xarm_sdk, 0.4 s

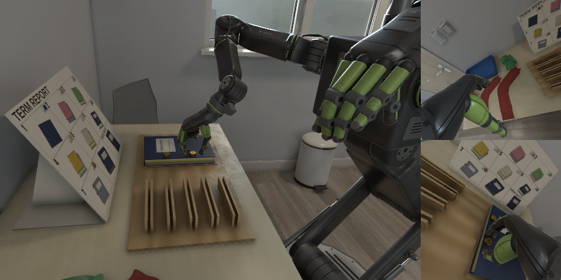R 470 -203 51, -1 0 -100, 94 -33 0, 28, tips 15 25 124, 24 69 125, 7 68 125, -10 40 66, -22 39 60. L 442 298 341, 0 0 -100, -100 0 0, 96, tips 15 12 123, 21 -106 124, 4 -106 125, -13 -107 122, -28 -104 102. Base. Camera 760 540 466, -38 -82 -43, -92 39 6
right.set_servo_cartesian([469.6, -203.5, 51.0, -179.8, 0.3, 70.6])
right.set_gripper_position(251)
right.move_thumb(15.0, 25.0, 124.3)
right.move_index(24.0, 68.5, 125.2)
right.move_middle(6.8, 68.0, 125.0)
right.move_ring(-9.9, 39.9, 66.1)
right.move_little(-21.7, 38.8, 60.0)
left.set_servo_cartesian([442.4, 298.3, 341.4, 179.9, -0.2, -90.0])
left.set_gripper_position(850)
left.move_thumb(15.0, 12.0, 123.1)
left.move_index(21.1, -105.6, 124.2)
left.move_middle(4.0, -106.2, 125.3)
left.move_ring(-12.6, -106.9, 121.5)
left.move_little(-28.2, -104.4, 102.2)
base.move(0.0, 0.0, 0.0)

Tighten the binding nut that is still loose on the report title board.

right.set_servo_cartesian([471.1, -205.4, 49.4, -180.5, -0.1, 97.0])
right.move_thumb(14.9, 24.6, 124.6)
right.move_index(24.2, 69.4, 125.3)
right.move_ring(-9.9, 39.8, 66.0)
right.move_little(-21.5, 39.2, 59.7)
left.set_servo_cartesian([442.4, 297.5, 341.8, 179.9, -0.1, -90.0])
